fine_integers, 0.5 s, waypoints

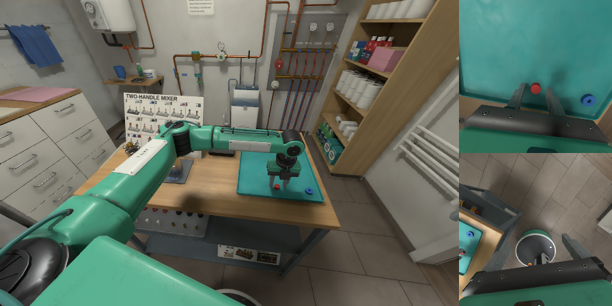R 420 -422 1042, 0 0 -100, -57 -82 0, 110. L 574 -21 850, 0 0 -100, 27 -96 0, 44. Base. Camera 134 27 1354, 71 26 -65, 35 -94 0
42034,-42216,104162,-29947,9371,-13,11000,57392,-2060,84954,-31091,-4266,59,4396,0,0,0

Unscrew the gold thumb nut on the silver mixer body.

42027,-42239,104153,-29957,9375,-21,11000,56894,565,92466,-31094,-4265,54,4396,-6,0,0
